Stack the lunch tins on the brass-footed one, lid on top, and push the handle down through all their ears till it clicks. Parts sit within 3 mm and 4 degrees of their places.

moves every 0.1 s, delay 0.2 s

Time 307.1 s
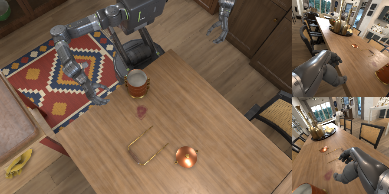C567 R451771369579562504505500400047t515515624i521577625m504578625r487578622l472580610e379764459 L600771463434561458446500584047t515484624i521423625m504422625r488422622l472420609e624764580

hold
R501499502
hold
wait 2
B503499500
B510494500
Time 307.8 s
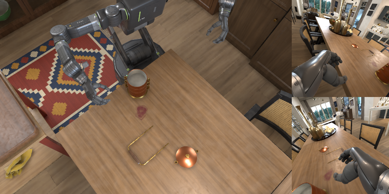C567 R451771369579562504505500400047t515515624i521577625m504578625r487578622l472580610e379764460 L600771463434561458446500584047t515484624i521423625m504422625r488422622l472420609e624764580

B521487500
B533481500
B543476501
B549472501
L500500499 B554469501
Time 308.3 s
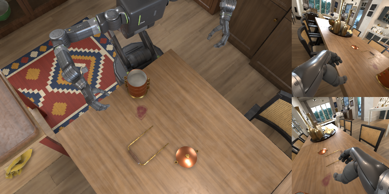C567 R452770358579562504505499400047t515515624i521577625m504578625r487578622l472580610e379764450 L600771452434561457446501584047t515484624i521423625m504422625r488422622l472420609e625764571

B557467500
R500499500 B556468500
B552470500
B547473501
B540477501
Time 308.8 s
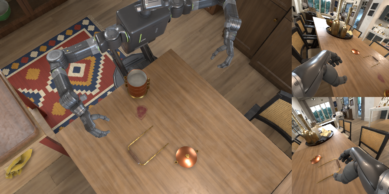C567 R454771323579562504505500400047t515515624i521577625m504578625r487578622l472580610e381764417 L602772418434562457446500584047t515484624i521423625m504422625r488422622l472420609e626764539

B531482500
B519489500
B508496500
hold
hold
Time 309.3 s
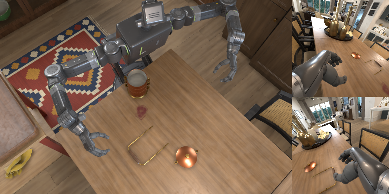C567 R455772304579562505506500400047t515516624i521577625m504578625r487578622l472580610e382764396 L603772399434562458446500584047t515484624i521423625m504422625r488422622l472420609e627764517

hold
hold
hold
hold
hold
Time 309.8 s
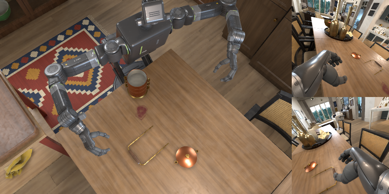C567 R455771305579562504506500400047t515515624i521577625m504578625r487578622l472580610e382764395 L603772399434561457446500584047t515484624i521423625m504422625r488422622l472420609e627764517

hold
Lt500503501i500495501m500498501r500501500
Lt500511502i501486502m501491502r500514494l501506499
Lt500521500i502479500m501481501r501533475l504524492
Lt500523498i502481498m502476499r502535456l507540472
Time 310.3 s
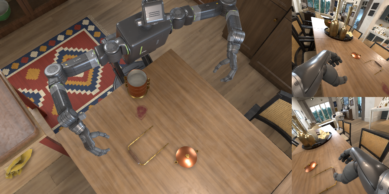C567 R455771305579562504506500400047t515515624i521577625m504578625r487578622l472580610e382764395 L603771399434561457446500584051t515486625i521419626m504421626r488423622l472420609e627764517

Lt500517497i502486497m502481498r500520455l505532457
Lr500506473l503515463
Lr501500492l500501479
Lm500499500r501500498
Lr501500498l500499497
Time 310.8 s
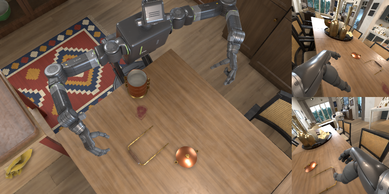C567 R455771305579562504506500400047t515515624i521577625m504578625r487578622l472580610e382764395 L603771399434561457446500584096t515512623i524395624m506394625r489461569l479462565e627764517

L498501496t500490501i500509501m500507500r500499497
L495503488500498500500t500484501i500515501m500513500
L491507477500497500500t500485501i500514500m500513500
L487509467500495500500t500487500i500512500m500513500
L484512458500494500500t500493500i500506500m500512500
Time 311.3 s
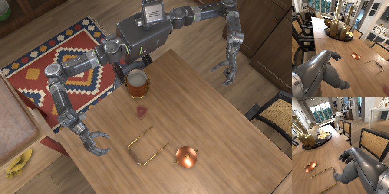C567 R455771305579562504506500400047t515515624i521577625m504578625r487578622l472580610e382764395 L602772396434562456445500583080t515500624i524407625m506403625r490460567l478461560e628764515

L481514453500493500500t500494500i500505500m500505500
L480515450500493500500t500499500i500501500
L480516450500493500500t501491500i500504500m500502500r500500498l501500499e500504445
L480516450500493499500t500499500i500501500r500500499e496504443
L480516450500492499500t500494500i500504500m500504500l500500499e492506443
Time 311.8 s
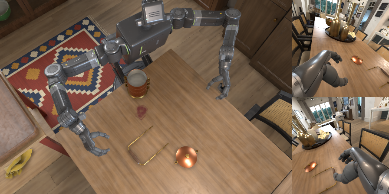C567 R455771305579562504506500400047t515515624i521577625m504578625r487578622l472580610e382764395 L594778376438562451438500578060t515490624i524416625m506414625r490460567l478461560e631765494

L480515449500492499500t500503500i500499500m500501500l500500501e488509443
L480516450500493500500t500503500i500499500e484510445
L480516450500493500500e480511446
L480517451500493500500e476511447
L480517450500493500500e472511448
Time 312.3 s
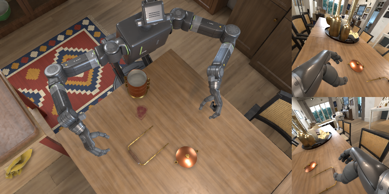C567 R455771304579562504506500400047t515515624i521577625m504578625r487578622l472580610e382764395 L584787351445562445429500571055t515487624i524417625m506418625r490460566l479461560e626769466

L481517450500493499500e468510451
L481518451500493499500e464510452
L481519451499493499500l500500499e460510454
L482520453499493500500e457509457
L483519456500493500500
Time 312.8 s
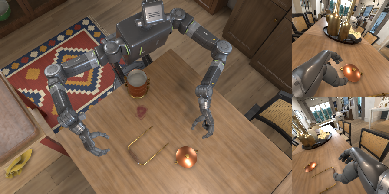C567 R455771304579562504506500400047t515515624i521577625m504578625r487578622l472580610e382764395 L574796325451563440422500563057t515489624i524417625m506417625r490460566l479461560e612773441

L487517466500494500500
L491515477
L497510488
L500505496
L501501500500499500500
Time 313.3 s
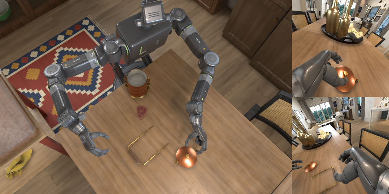C567 R455771304579562504506500400047t515515624i521577625m504578625r487578622l472580610e382764395 L566805305457563435417500555057t515489624i524417625m506417625r490460566l478461559e593777425

hold
hold
L497503499t500497500i500503500m500503500
L495509496t500491500i500509500m500508500
L492517492t500488500i500512500m500512500
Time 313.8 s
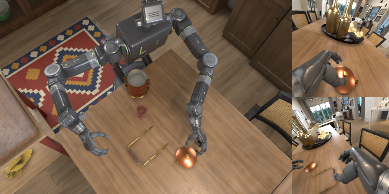C567 R455771305579562504506500400047t515515624i521577625m504578625r487578622l472580610e382764395 L566807304457563435416500555057t515489624i524417625m506417625r490460566l478461559e591778424

L492520490t500489500i500512500m500512500
L492518490t500490500i500512500m500512500
L494514493t500490500i500511500m500510500
L497510495499499499500t500491500i500505500m500505500
L498508497t500496500i500503500m500503500
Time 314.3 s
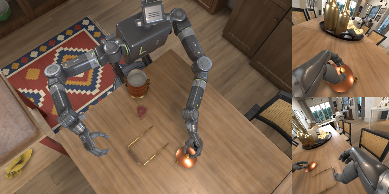C567 R455771304579562504506500400047t515515624i521577625m504578625r487578622l472580610e382764395 L562815299457563435416499555025t515474624i524434625m506434625r490460566l478461559e583782421

L498504499t500501500m500501500
Lt500494498i499504499m500504498r500500499
Lt501487496i499507498m500507497r500500497l501500497
Lt501483494i499508497m499509496
Lt501489497i499505498m499506498r500500497
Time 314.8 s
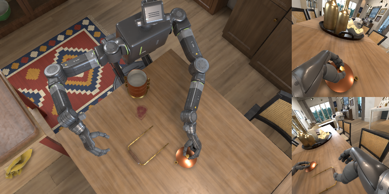C567 R455771305579562504506500400047t515515624i521577625m504578625r487578622l472580610e382764395 L561818298458563434416501554016t515469624i523439625m506438625r490460565l478461559e579783420

Lr500500497l501499497
Lt501488496i499506498
Lt501486495i499507498m500507497r500500497
Lt501484495i499508498m500508497r500499497l500500498
Lt501487496i499506498m500507497l500500498
Lt501490497i499505498m500506498r500499498l500500498
Lr500499498l500499498
hold
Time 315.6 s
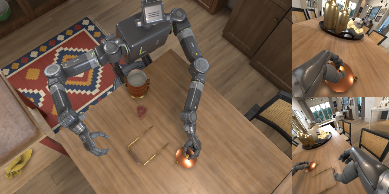C567 R455771305579562504506500400047t515515624i521577625m504578625r487578622l472580610e382764395 L561818298458563434416501554014t515468624i524440625m506438625r490459558l479460552e579783419

Lr500499499
hold
L500495502
L499487503500501500500e504491499
L496476508500502500500
L491468516500504500500t501488496r499499499l500499500
L485463525500505500500t501487496i499506498m499507497
L480460532500507500500t501485495i499507498m499508497
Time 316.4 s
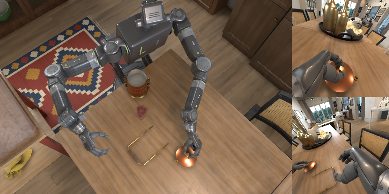C567 R455771304579562504506500400047t515515624i521577625m504578625r487578622l472580610e382764395 L560813299457563435417500555015t515469624i524440625m507438625r490458556l478459551e582781420

L476460537500509500500t501484495e527483514
L473464540500510500500i499508498m500509497e525483514
L472465541500510500500e522484514
L471468542500510501500e519487513
L472468543500510501500e516486512
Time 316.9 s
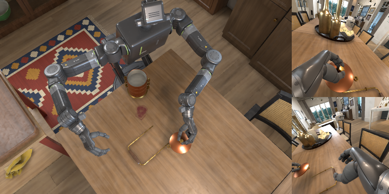C567 R455771305579562504506500400047t515515624i521577625m504578625r487578622l472580610e382764395 L548795316450563441424501566014t515468624i524441625m506438625r490457556l478458551e596774427

L471471544500510500500e514486511
L470471544500510500500e511486509
L470473545500510500500e509486508
L470474545500510500500e507486507
L470475545500510500500e505486505
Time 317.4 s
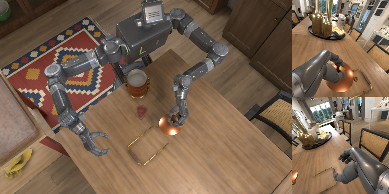C567 R455771305579562504506500400047t515515624i521577625m504578625r487578622l472580610e382764395 L534781337441563450436501577014t514468624i524441625m506439625r490457556l478458551e604767433

L469476546500510500500e503486503
L469478546500510501500e501486502
L470480543500510501500e500487501
L473484539500509500500e498488499
L479490532500507500500
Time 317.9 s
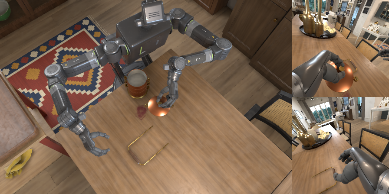C567 R455771305579562504506500400047t515515624i521577625m504578625r487578622l472580610e382764395 L519770360433563460449501586014t514468624i524441625m506439625r490457556l478458551e607761436

L485496523500505500500t503484495
L491499514
L496500507
hold
hold
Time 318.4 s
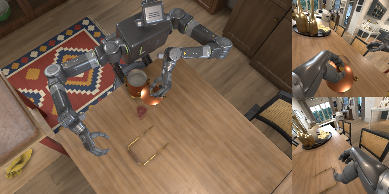C567 R455771305579562504506500400047t515515624i521577625m504578625r487578622l472580610e382764395 L511767372430563466457501590014t515468624i524441625m506439625r490457556l478458551e606758435

hold
B496500500
B485500500
B470500500
B456500500
B446500500
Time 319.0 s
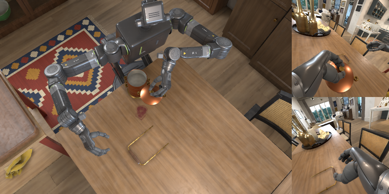C567 R455772306578562505506500400047t515516624i521577625m504578625r487578622l472580610e381764397 L510768373430563466457500590014t515468624i524441625m506439625r490457556l478458551e605758437

B443500500
B445500500
B453500500
B465500500
B480500500
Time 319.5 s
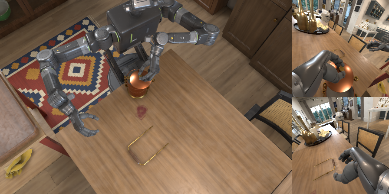C567 R439771330579561504506499400047t515516624i521577625m504578625r487578622l472580610e366764420 L494767397430563466457501590014t515468624i524441625m506439625r490457556l478458551e591758460

hold
hold
hold
hold
hold
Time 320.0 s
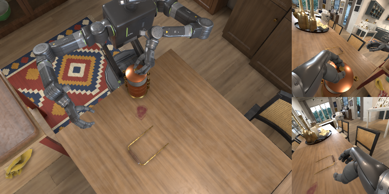C567 R434771338579562504506499400047t515516624i521577625m504578625r487578622l472580610e361764427 L489767405430563466457501590014t515468624i524441625m506439625r490457556l478458551e585758468

hold
hold
hold
L501506501
R500498502 L500514501501499499500
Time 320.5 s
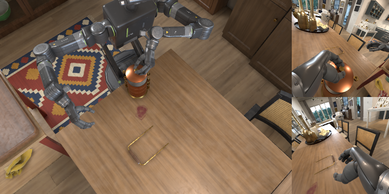C567 R434771337579562504506500400047t515516624i521577625m504578625r487578622l472580610e361764428 L490767405430563466457501590014t515468624i524441625m506439625r490457556l478458551e585758468

L500520501
L500521501501499498500
L500517501
L500511501
L500506501
